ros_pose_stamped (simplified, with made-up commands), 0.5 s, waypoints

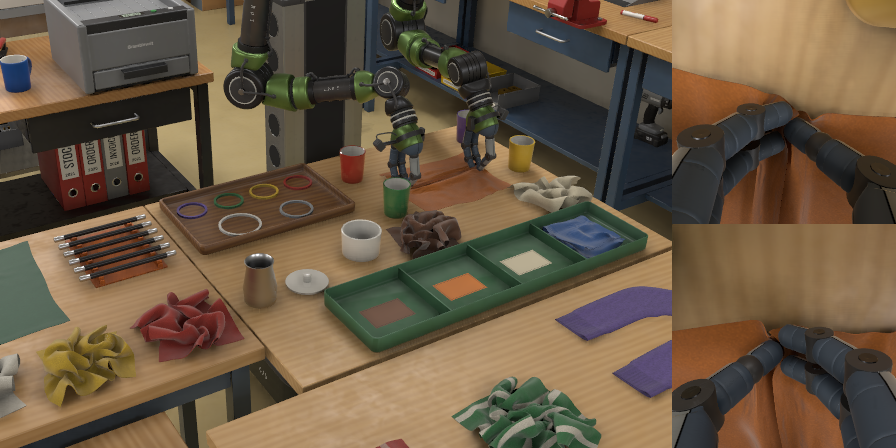R 346 -25 18, 0 0 -100, -100 0 0, 0, tips 0 -10 147, 12 5 147, -12 4 147. L 349 194 17, -1 0 -100, 100 3 -1, 0, tips 0 9 145, 12 -3 146, -12 -6 146. Base. Camera 1861 -1159 1003, -73 46 -50, 52 85 1
right_pose: {position: {x: 0.3462, y: -0.0254, z: 0.0182}, orientation: {x: -0.707, y: 0.708, z: 0.001, w: 0.001}}
right_gripper: {position: 0.0000}
right_thumb: {thumb_x: 0.0000, thumb_y: -0.0098, thumb_z: 0.1468}
right_index: {index_x: 0.0115, index_y: 0.0052, index_z: 0.1472}
right_middle: {middle_x: -0.0115, middle_y: 0.0042, middle_z: 0.1475}
left_pose: {position: {x: 0.3489, y: 0.1936, z: 0.0169}, orientation: {x: -0.696, y: -0.718, z: 0.002, w: 0.003}}
left_gripper: {position: 0.0000}
left_thumb: {thumb_x: 0.0000, thumb_y: 0.0090, thumb_z: 0.1449}
left_index: {index_x: 0.0115, index_y: -0.0033, index_z: 0.1462}
left_middle: {middle_x: -0.0115, middle_y: -0.0057, middle_z: 0.1465}
base: {forward: 0.0000, left: 0.0000, turn_left: 0.000}

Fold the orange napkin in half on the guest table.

right_pose: {position: {x: 0.3455, y: -0.0270, z: 0.0201}, orientation: {x: -0.706, y: 0.708, z: 0.003, w: -0.002}}
right_thumb: {thumb_x: 0.0000, thumb_y: 0.0121, thumb_z: 0.1358}
right_index: {index_x: 0.0115, index_y: -0.0097, index_z: 0.1402}
right_middle: {middle_x: -0.0115, middle_y: -0.0116, middle_z: 0.1396}
left_pose: {position: {x: 0.3488, y: 0.1936, z: 0.0187}, orientation: {x: -0.696, y: -0.718, z: 0.003, w: 0.005}}
left_gripper: {position: 0.0004}
left_thumb: {thumb_x: 0.0000, thumb_y: -0.0076, thumb_z: 0.1371}
left_index: {index_x: 0.0115, index_y: 0.0085, index_z: 0.1404}
left_middle: {middle_x: -0.0115, middle_y: 0.0079, middle_z: 0.1407}
base: {forward: -0.0001, left: 0.0002, turn_left: 0.000}
